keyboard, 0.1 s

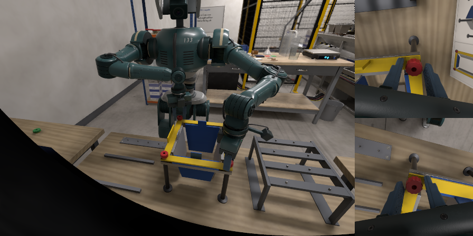R -3 409 689, 0 100 -1, 97 0 23, 37. L 157 409 384, 0 100 0, -53 0 -85, 37. Base. Camera 613, -2 52 86, 100 4 0

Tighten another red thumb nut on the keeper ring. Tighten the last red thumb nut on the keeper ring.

R> q12 L> q12
